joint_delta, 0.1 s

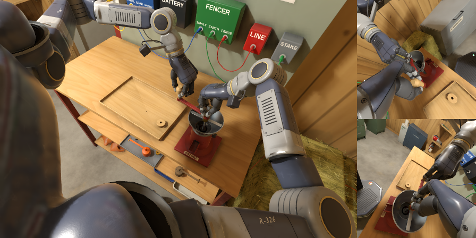R joints 24 77 -77 77 106 -81 -52, 457 -8 252, -10 -2 -99, -23 97 0, 0, tips 16 38 124, 22 51 126, 5 56 126, -12 51 122, -28 50 109. L joints 50 90 -89 100 107 -65 -35, 437 118 263, -1 11 -99, -15 98 11, 14, tips 15 -31 124, 24 -59 125, 6 -61 125, -10 -43 56, -22 -41 51. Torso joints 716. Base. Camera 128 -234 732, 39 44 -81, 79 -62 5

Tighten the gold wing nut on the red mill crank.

R525493495543468544587501t503531484i497481491m500489495r500495498l500500500 L499501500500500499501486t502474490i497514495m499510496r500501500l500500500 B500500500
